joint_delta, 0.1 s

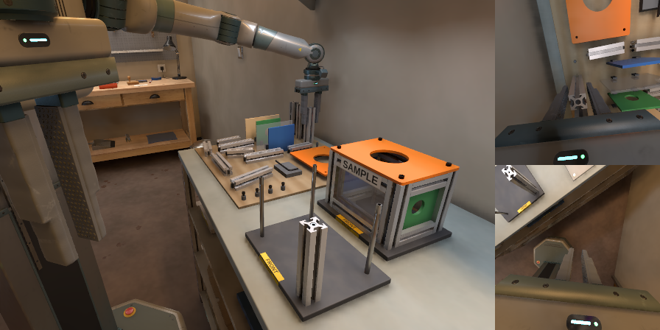R joints 75 57 -68 130 -90 102 -109, 466 -279 273, 0 0 -100, 0 -100 0, 20. L joints 70 70 -87 56 -87 73 -63, 544 747 104, 0 0 -100, -74 -67 0, 46. Torso joints 860. Base. Camera 671 -416 422, -30 86 -41, 95 32 -3

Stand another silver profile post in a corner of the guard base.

L500500500500501501500466 B500500500
